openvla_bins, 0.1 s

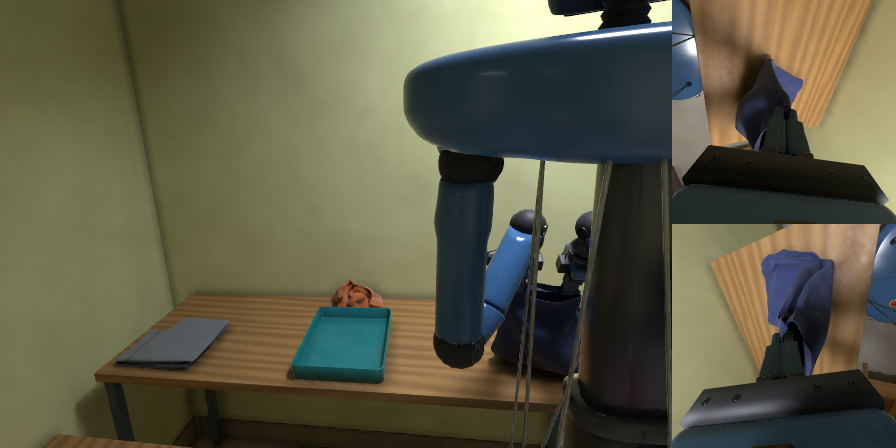R 598 166 1077, 12 71 69, -15 70 -69, 4. L 475 162 1099, 18 71 68, 12 -70 70, 6. Base. Camera 746, -7 -96 -25

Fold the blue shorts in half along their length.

128 128 128 128 128 128 0 128 128 128 128 128 128 13 128 128 128
